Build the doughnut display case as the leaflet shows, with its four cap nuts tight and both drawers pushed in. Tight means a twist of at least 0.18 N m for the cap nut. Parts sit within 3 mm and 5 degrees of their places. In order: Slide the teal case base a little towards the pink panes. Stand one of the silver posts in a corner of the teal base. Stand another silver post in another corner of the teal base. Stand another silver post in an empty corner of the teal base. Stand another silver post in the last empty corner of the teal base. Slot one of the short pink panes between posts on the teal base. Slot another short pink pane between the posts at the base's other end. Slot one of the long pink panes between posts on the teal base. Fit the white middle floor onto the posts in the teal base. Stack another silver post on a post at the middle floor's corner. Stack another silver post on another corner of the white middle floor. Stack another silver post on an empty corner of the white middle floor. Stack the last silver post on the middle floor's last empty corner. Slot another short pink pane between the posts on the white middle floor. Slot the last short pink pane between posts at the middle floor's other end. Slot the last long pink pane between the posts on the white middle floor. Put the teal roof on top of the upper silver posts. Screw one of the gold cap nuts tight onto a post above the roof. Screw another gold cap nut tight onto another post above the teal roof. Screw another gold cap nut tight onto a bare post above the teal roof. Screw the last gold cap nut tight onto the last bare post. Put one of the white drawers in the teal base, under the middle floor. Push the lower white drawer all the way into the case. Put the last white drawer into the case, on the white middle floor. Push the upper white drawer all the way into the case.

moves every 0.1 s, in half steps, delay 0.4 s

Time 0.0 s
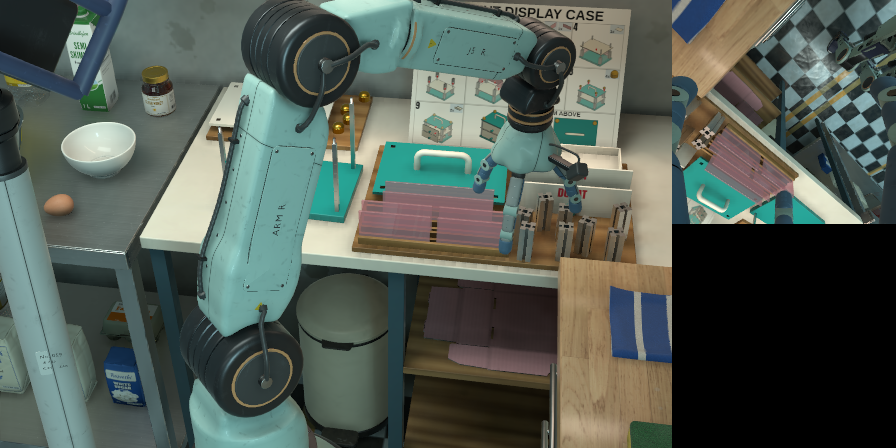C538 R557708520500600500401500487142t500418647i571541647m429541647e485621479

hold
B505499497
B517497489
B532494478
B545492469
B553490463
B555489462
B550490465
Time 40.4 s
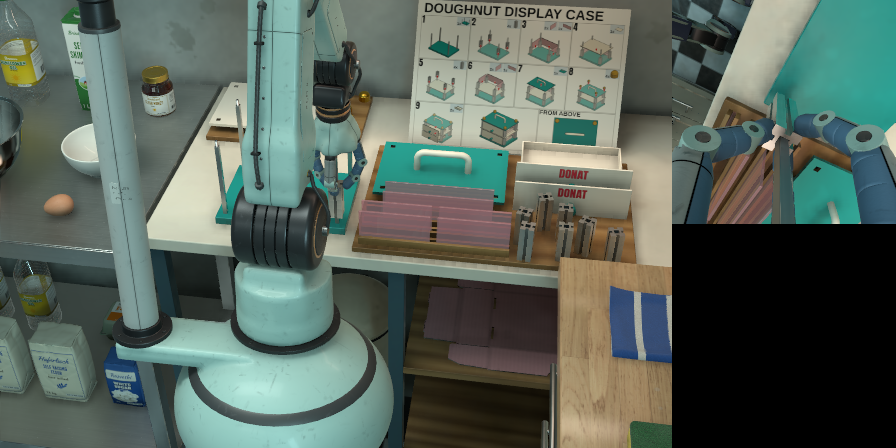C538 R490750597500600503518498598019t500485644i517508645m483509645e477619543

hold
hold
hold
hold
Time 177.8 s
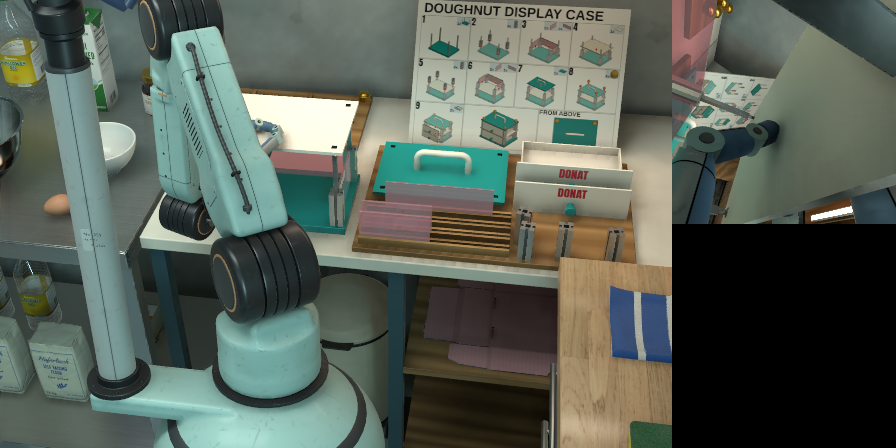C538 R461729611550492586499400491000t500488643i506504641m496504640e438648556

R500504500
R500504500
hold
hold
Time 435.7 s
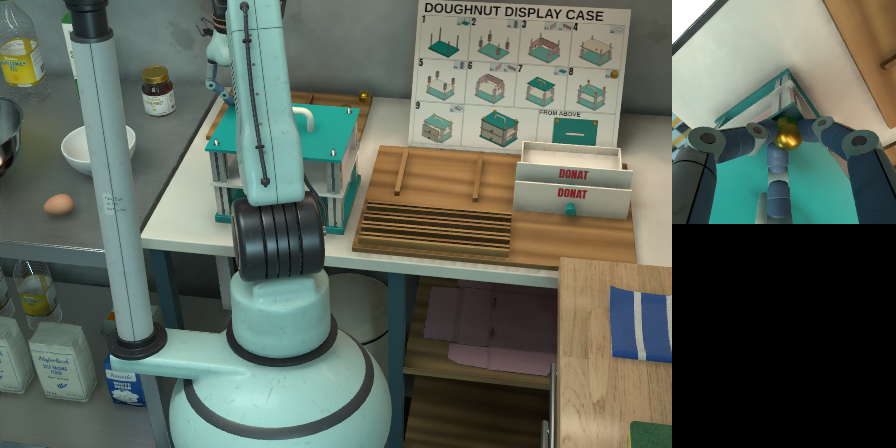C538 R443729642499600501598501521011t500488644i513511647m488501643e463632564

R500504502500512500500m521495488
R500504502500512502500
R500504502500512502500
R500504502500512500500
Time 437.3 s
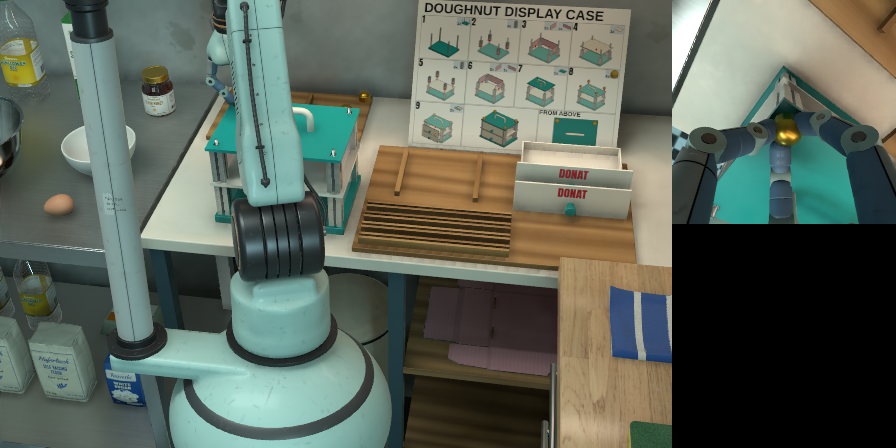C538 R443729641500600501599500490011t500487645i517507647m491502641e462632563

R500504504502508500500
R500504504500510500500
R500504504500508502500
R500504504500506502500
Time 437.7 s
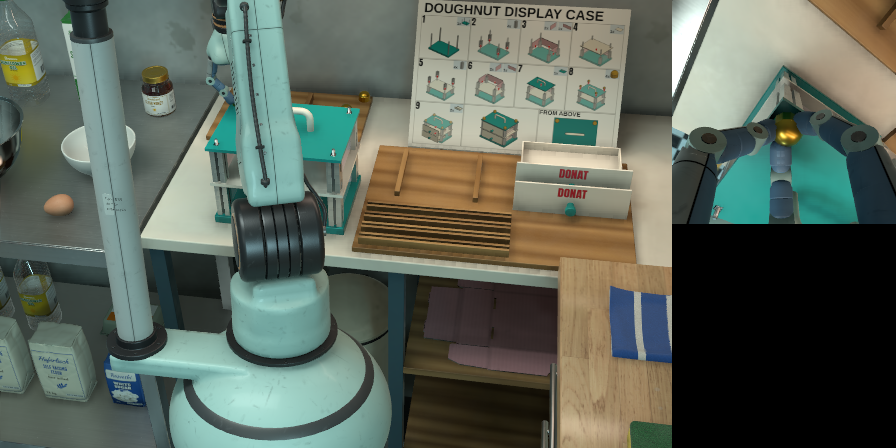C538 R443729641499600501599501488011t500487645i517507647m491502641e463632563

R500504504500506500500
R500504504500506500500i468488480m517491490
hold
R500504504500504502500
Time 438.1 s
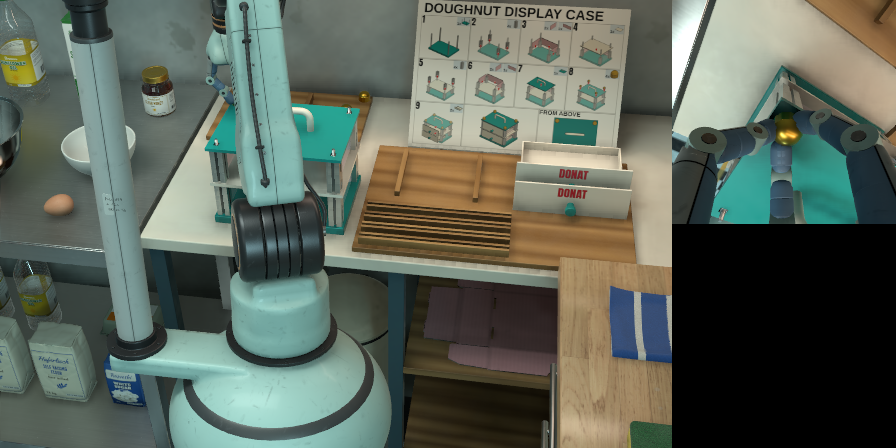C538 R443729641499600502598501483011t500487645i518506647m492502641e463632563

R500504504500508502500
R500504504500510500500i467490480m517490489
R500504504502510500500
hold
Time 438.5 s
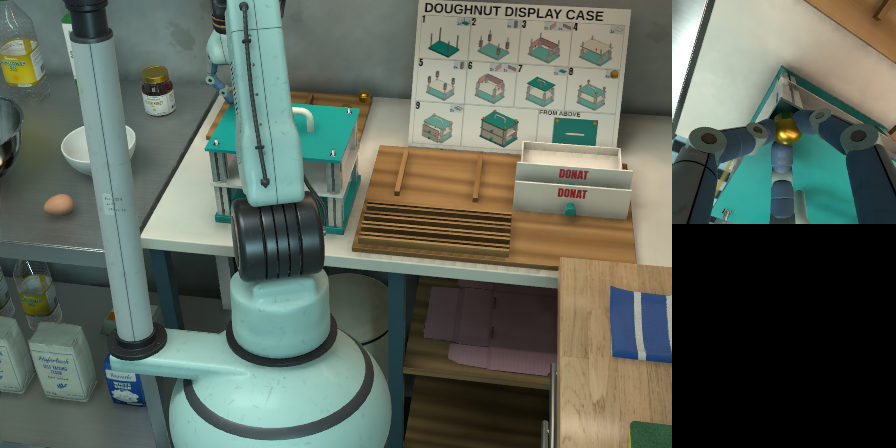C538 R443729641500600502598501480011t500487645i518505647m492503641e463632563

R500504504500506502500i466491480m516489489
hold
R500504504500506500500
Ri469487480m518492489
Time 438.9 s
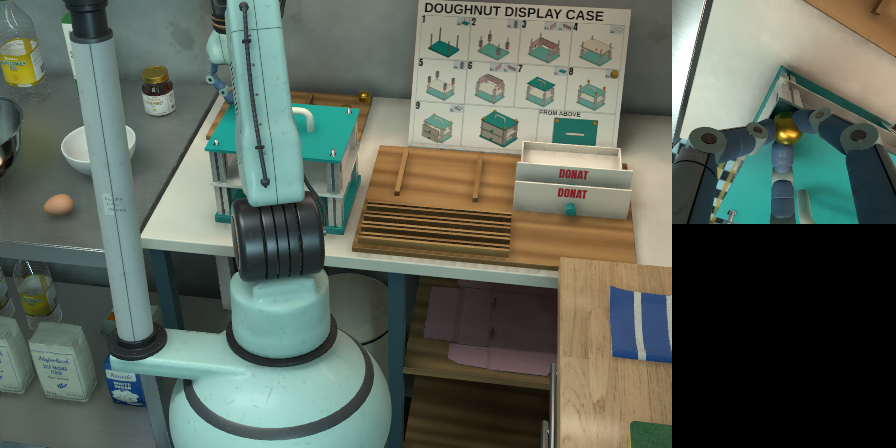C538 R443729641500600502597501474011t500487645i519505647m492503641e462632563

R502504504502504500500
R502504504502504502500
R502504504500506502500
hold
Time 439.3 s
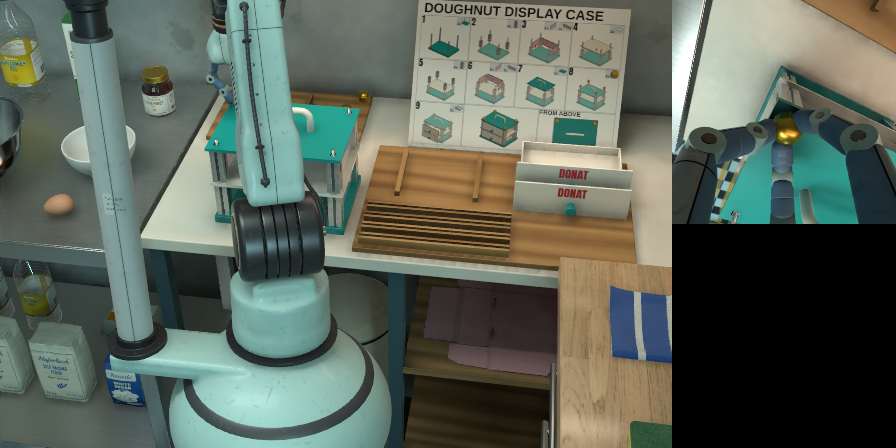C538 R443729641500600501596500471011t500487645i518505647m492503641e462632563

R500504504500504500500
R502504504500506500500
R502504504500508500500
R502504504502510502500
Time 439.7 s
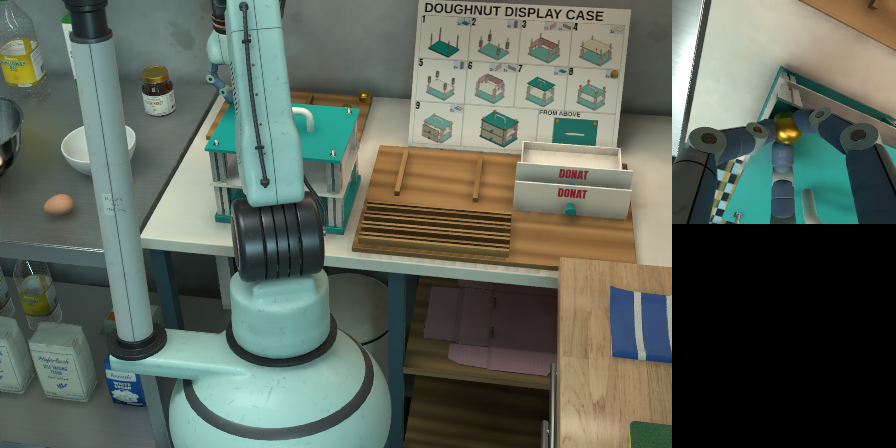C538 R443729641500600501595501469011t500487645i519505647m492503641e463632563

R502504504502512502500
R502504504500512500500
R502504504500508500500i467490480m516490490
hold
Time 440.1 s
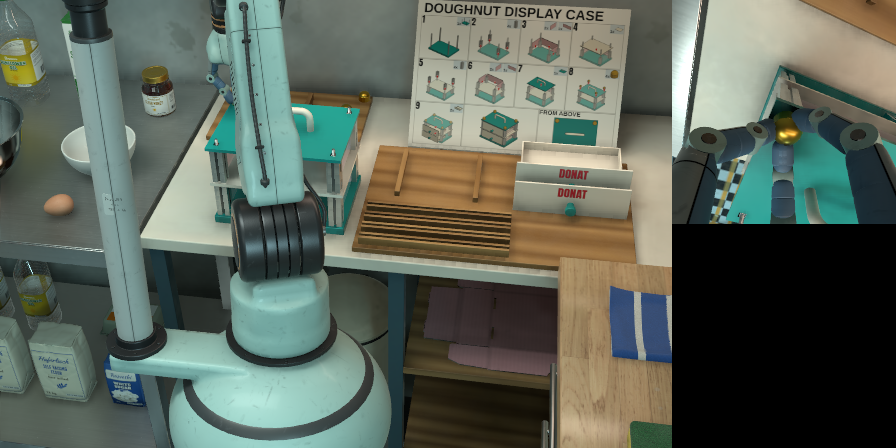C538 R443729641500600501594500465011t500487645i519504647m492504641e462632563

hold
hold
Ri466492480
hold
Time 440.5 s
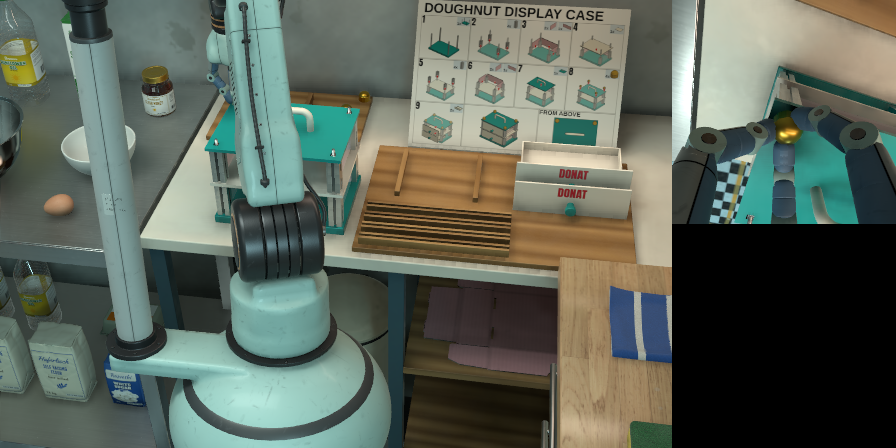C538 R443729641500600502591501459011t500487645i520503647m493504641e462632563

hold
Rm516489490
R500500502500500500500
Ri465493479m515488489
hold
hold
R500500500500500500500
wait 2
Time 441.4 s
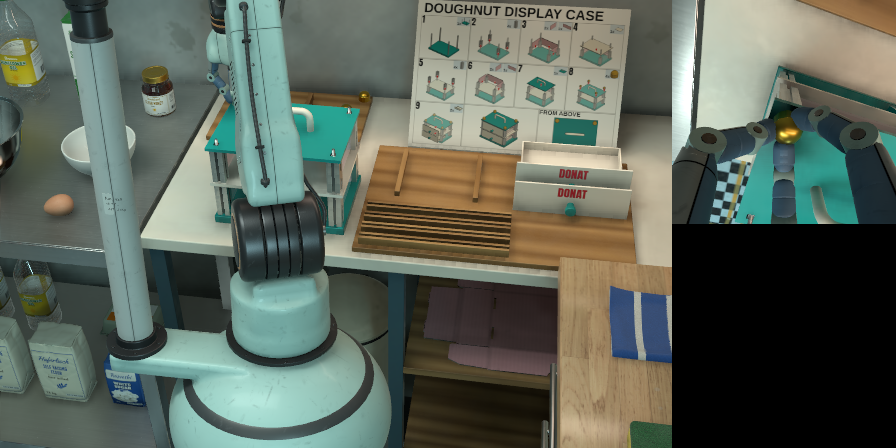C538 R443729641500600501592500460011t500487645i520503647m493504641e462632563

Ri464494480m515487489
Rt500514492i473491485m511490492
Rt500505498i490498497m504496498
Rt500499500i501500500m499500500
Rt500497500i503502500m497502501
Rt500495499i504503499m495503500
Rt500488500i506508499m486508503
Rt500489501i503508499m485509504
Rt500493501i500506500m490506504
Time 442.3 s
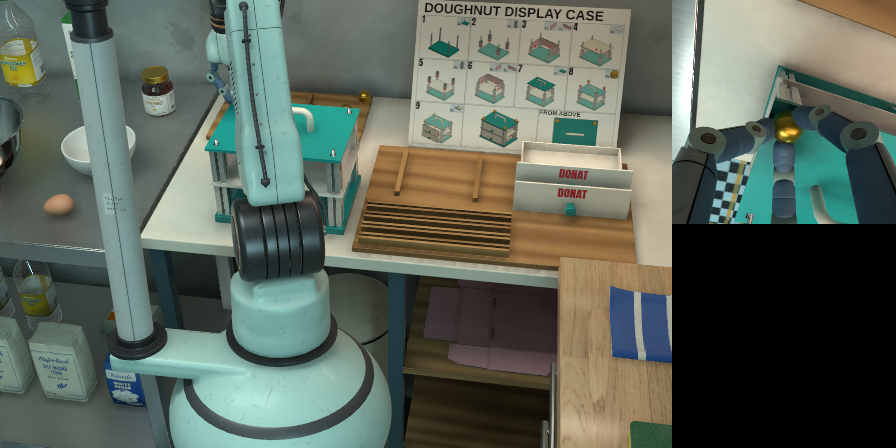C538 R443729641501600501592500460015t500485646i522504648m493504641e462632563

Ri498503500
hold
Rm499500501
hold
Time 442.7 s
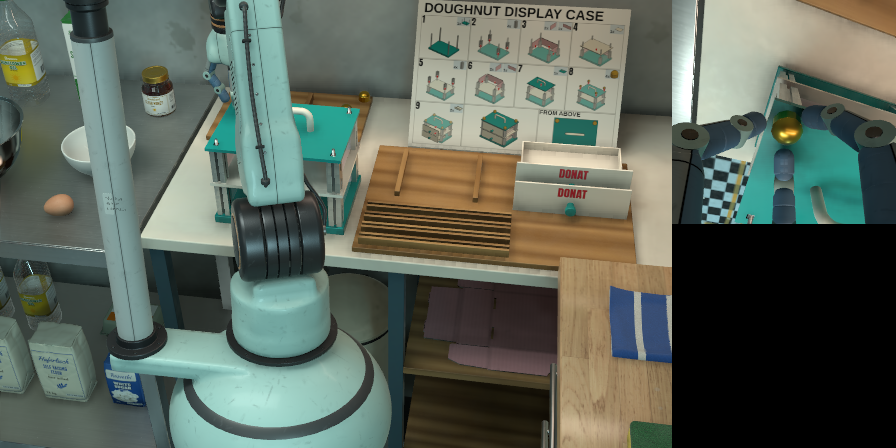C538 R443729641500600501592500460037t500473646i526512647m478513645e462632563

hold
R503502508i499500500
R505504516500496502500
R505504512500484502500
R502502506502472500500
R502502502502466500500
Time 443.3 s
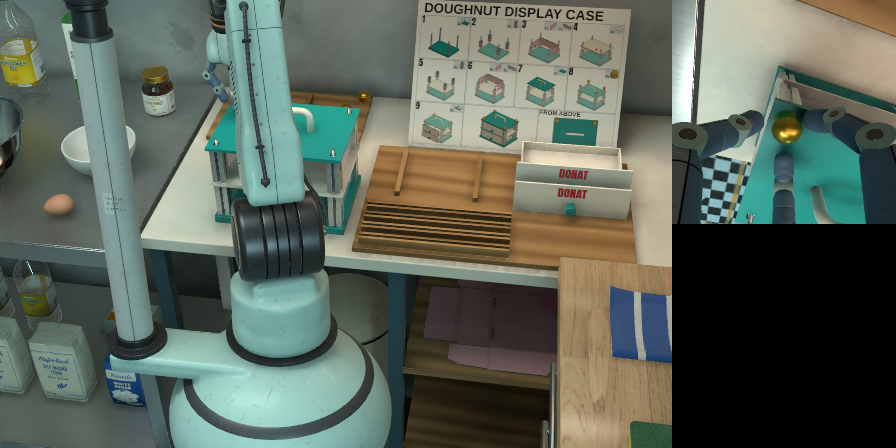C538 R443729642500600501592500460038t500473646i524513647m476513647e462632563

R500502500500466500500m501502500
R500502502500466500500
R500502502500466500500
R500502500500466500500
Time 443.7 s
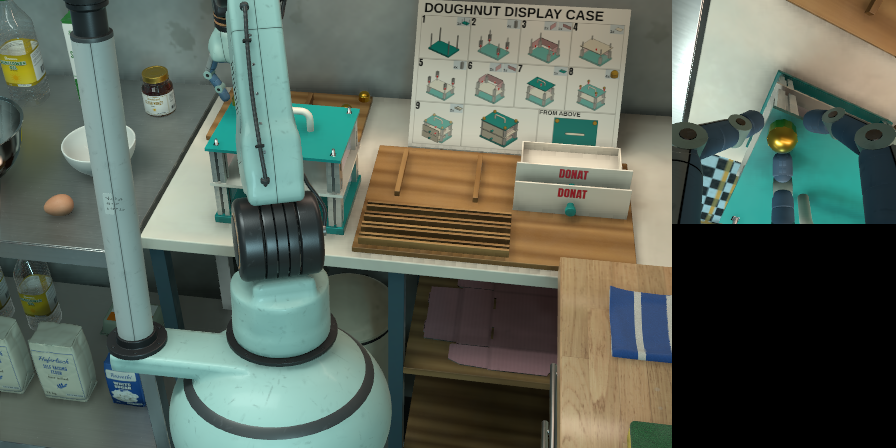C538 R444729643500600502597501476037t500473646i523513647m476512646e463633564

R500502500500464500500
R500502502500464500500m499502501
R502502502498466500500
R500502500498468500500
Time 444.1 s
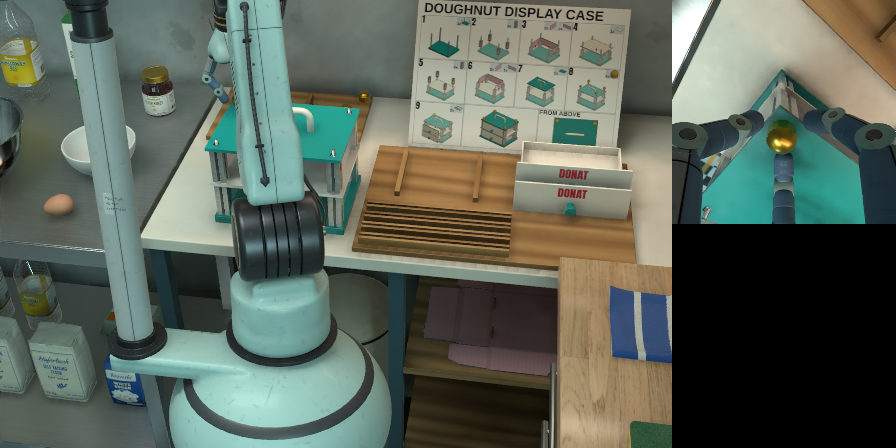C538 R444729643499600501600501501037t500473646i523513647m477513646e462633565

R500502500500468500500
R500502500500470500500m499503501
R500502500500472500500
R500502502500480500500
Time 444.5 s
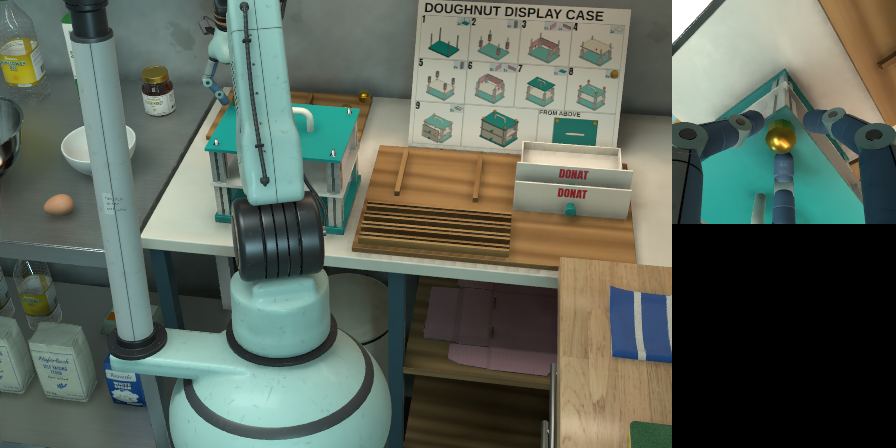C538 R444729643499600500596501527037t500473646i523513647m477513646e462633565

R500500502500486500500
Rm498502501
R500502500
hold
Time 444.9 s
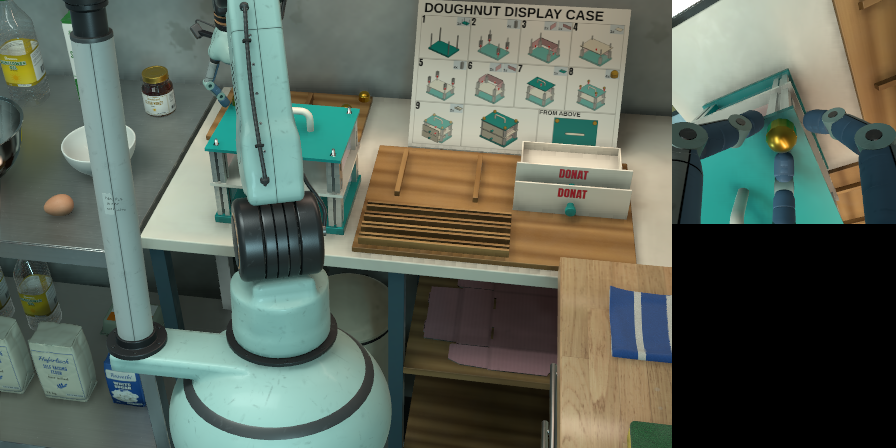C538 R444729643499600500589501545038t500473646i523513647m477514646e462633565

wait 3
R500504500
Rm498500501
R500506500
hold
R500500500
hold
hold
Rm498500500
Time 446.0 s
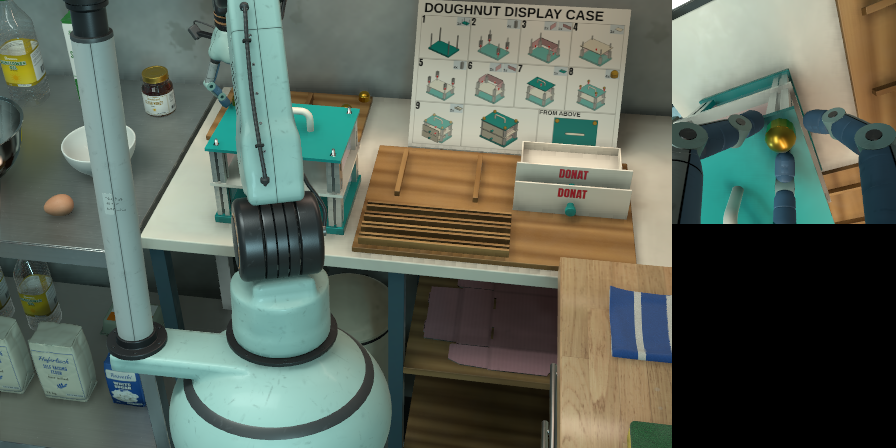C538 R444729643500600500588501548038t500473646i523513647m477514647e462633566

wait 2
R500500498i498499499m500499500
R498500496t500503499i494497498m505497498
R498500496t500508498i489494496m511494496
Rt500512496i485492493m516491493
Rt500511496i487492494m514492494
Rt500508497i488493494m512493495
hold
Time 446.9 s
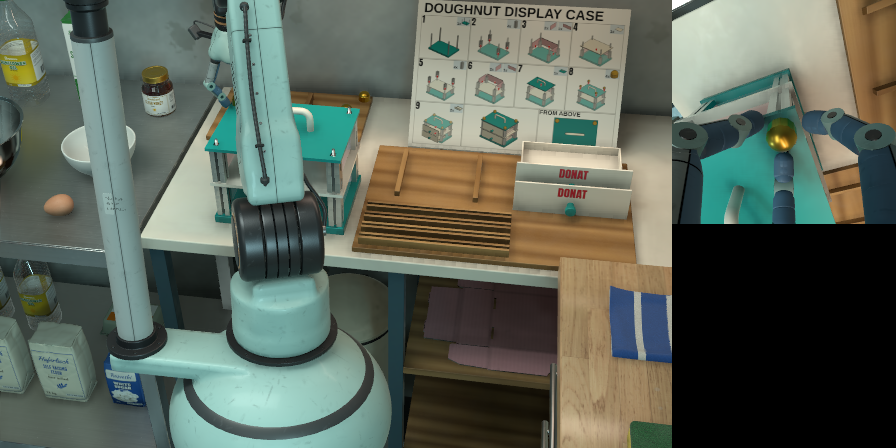C538 R444729643499600500588501548032t500475646i520511646m479512646e462633565

hold
R500500500
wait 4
R500500498500504500500
R500500498500510500500
R500500498500514500500
R500500500500514500500i487496494m511494494
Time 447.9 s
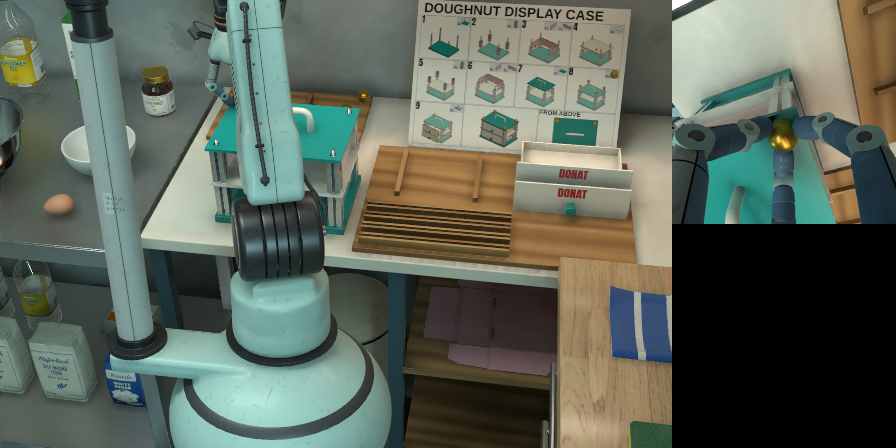C538 R444729643499600500588501548020t500481644i515508644m484508644e462633565

R500500500500514500500
R500500500500514500500
R500500498500514500500m510493494
R500500498500512500500i486497494m510492494
